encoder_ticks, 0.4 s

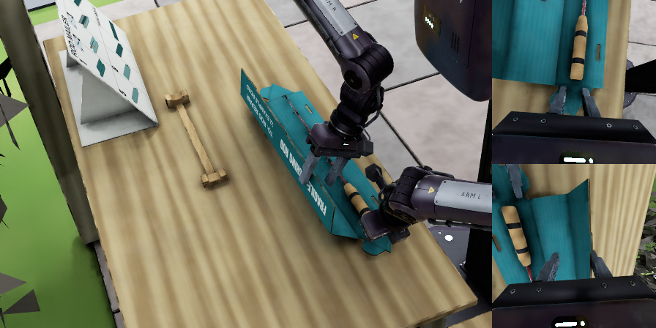R joints 105 2 -124 120 -66 -29 116, 394 -16 99, 49 0 -87, 87 0 49, 55. L joints 73 59 -113 122 -38 -11 51, 319 107 18, 1 -45 -89, -100 -1 0, 28. Torso joints 756. Base. Camera 828 998 1246, -19 -69 -70, -92 37 -11
3242,2070,638,3409,1295,1717,3369,55,2880,2721,761,3433,1615,1925,2624,28,756,0,0,2048

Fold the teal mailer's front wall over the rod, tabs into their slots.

3240,2135,655,3348,1350,1845,3228,55,2864,2708,753,3413,1631,1915,2619,28,755,0,0,2048
